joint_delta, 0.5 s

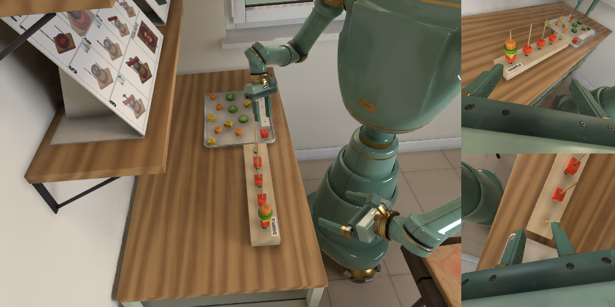R joints -2 28 3 126 92 -126 -25, 348 -264 951, 19 33 -93, 98 -4 19, 43. L joints 32 33 -28 76 128 -89 -55, 486 162 972, 5 -89 -45, -100 -5 0, 110. Torso joints 430. Camera 986 399 1719, -41 -56 -72, -77 64 -6

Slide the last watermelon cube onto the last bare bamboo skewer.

R354427686452546602378497 L500500500501500500501500
